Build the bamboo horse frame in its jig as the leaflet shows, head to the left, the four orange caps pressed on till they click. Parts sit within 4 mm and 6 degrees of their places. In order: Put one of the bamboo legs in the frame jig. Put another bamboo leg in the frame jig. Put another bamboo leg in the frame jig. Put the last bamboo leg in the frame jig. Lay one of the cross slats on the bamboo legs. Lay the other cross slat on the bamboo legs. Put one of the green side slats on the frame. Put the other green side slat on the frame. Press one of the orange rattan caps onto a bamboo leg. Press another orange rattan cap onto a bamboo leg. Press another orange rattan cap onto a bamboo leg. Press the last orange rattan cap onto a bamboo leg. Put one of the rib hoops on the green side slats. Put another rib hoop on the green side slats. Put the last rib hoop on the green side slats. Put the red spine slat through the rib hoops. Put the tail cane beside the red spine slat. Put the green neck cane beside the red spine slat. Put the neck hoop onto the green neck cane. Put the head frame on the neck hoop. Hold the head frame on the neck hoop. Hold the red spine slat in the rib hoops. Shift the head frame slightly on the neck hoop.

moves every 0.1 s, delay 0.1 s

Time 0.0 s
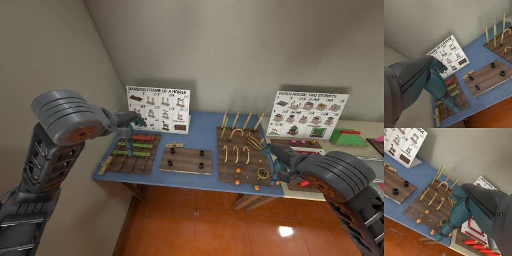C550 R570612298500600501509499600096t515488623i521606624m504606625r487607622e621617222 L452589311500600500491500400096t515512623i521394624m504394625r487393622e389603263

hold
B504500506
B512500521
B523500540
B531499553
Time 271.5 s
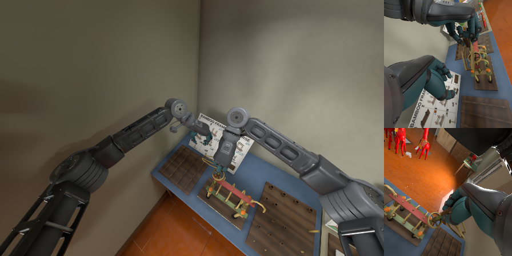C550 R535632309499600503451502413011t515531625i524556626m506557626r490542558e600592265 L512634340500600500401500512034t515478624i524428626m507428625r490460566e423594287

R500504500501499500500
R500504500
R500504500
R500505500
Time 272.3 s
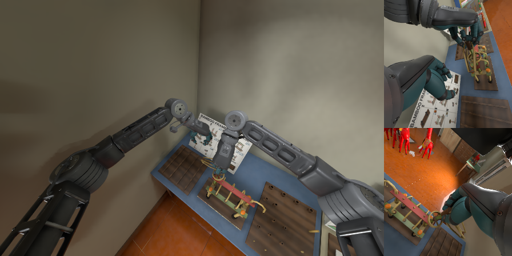C550 R535636309499600504453503412011t515531625i524556626m506557626r490542558e600594265 L513634340500600500401500512034t515478624i524428626m507428625r490460566e423594287

R500506500
R500506499
R500506500
R500506500t501509497
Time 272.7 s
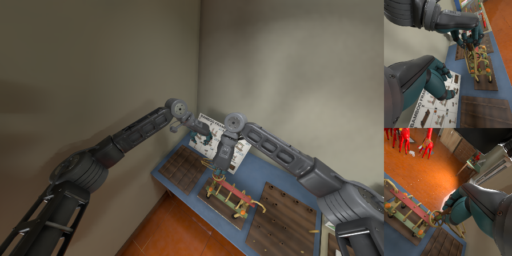C550 R535638309499600504453503412011t515531625i524556626m506557626r490542558e600595264 L512634340500600500401500512034t515478624i524428626m507428625r490460566e423594287

R500506500
R500505500
R500505500
R500504500
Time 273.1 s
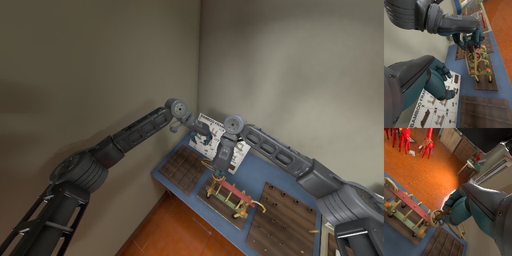C550 R535640309499600504453503412011t516531624i524556626m506557626r490542558e600596264 L513634340500600500401500512034t515478624i524428626m507428625r490460566e423594287

hold
R500501500
hold
hold
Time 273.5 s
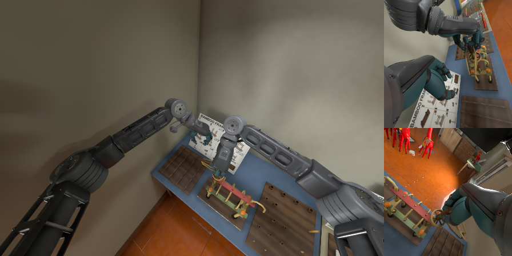C550 R535641309499600504453503412010t516531624i524556626m506557626r490542558e600596264 L513634340500600500401500512034t515478624i524428626m507428625r490460566e423594287

R500501500500498501500
R500501500500497501500
R500501500500497500500
hold
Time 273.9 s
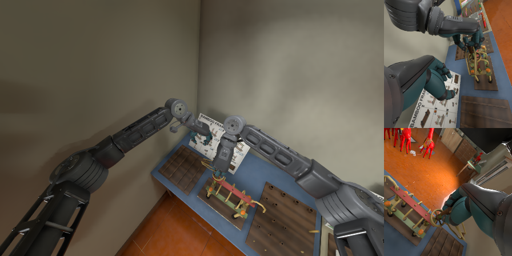C550 R535641309498600504455503411010t516531624i524556626m506557626r490542558e600596264 L513634340500600500401500512034t515478624i524428626m507428625r490460566e423594287

hold
Rt500507499i499497499m500497499
Rt500502500i500499500m500499500
R500500500t500499500i500501500m500501500
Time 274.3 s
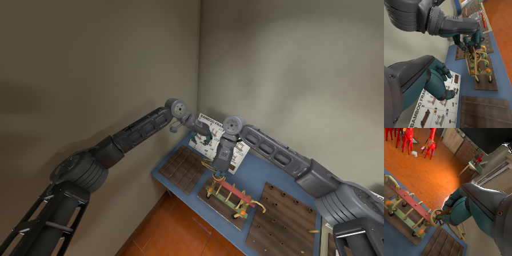C550 R535641309498600505456503410011t516531624i524556626m506557626r490542558e599596264 L513634340500600500401500512034t515478624i524428626m507428625r490460566e423594287

Rt500497500i500503500m500503500
Rt500495500i500505500m500505500
Rt500486499i501518499m500515499r500499504
Rt500490500i500516500m500515500r500499505
